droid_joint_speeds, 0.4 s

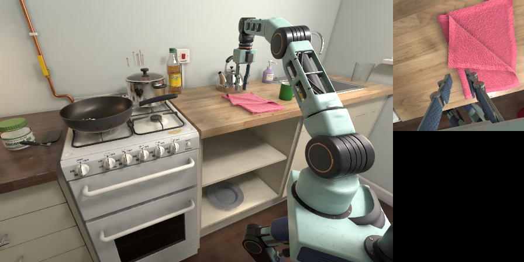R joints 56 43 -6 44 4 92 -13, 352 -530 1012, -1 0 -100, -73 -68 1, 36. Torso joints 230. Camera 221 499 1287, 31 -83 -47, -94 -35 0

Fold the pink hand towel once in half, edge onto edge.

[-0.04, 0.01, 0.02, 0.16, -0.01, -0.18, -0.06, 0.79, 0.000]
